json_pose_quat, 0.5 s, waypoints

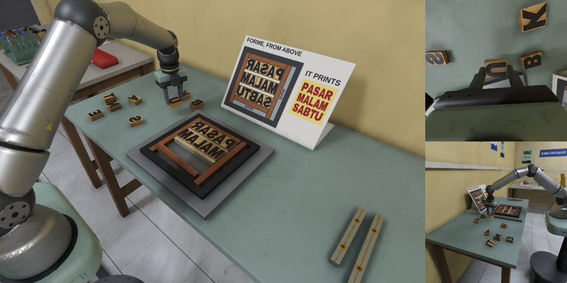R 638 222 72, 0 0 -100, 97 -25 0, 49. Base. Camera 112 -468 587, 56 51 -66, 67 -74 -1
{"arm": {"position": [0.638, 0.222, 0.072], "rotation": [0.001, 0.791, 0.612, 0.002], "gripper": 0.049}, "base": [0.000, 0.000, 0.000]}

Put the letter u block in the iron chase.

{"arm": {"position": [0.559, 0.140, 0.094], "rotation": [-0.002, 0.754, 0.657, -0.001], "gripper": 0.038}}
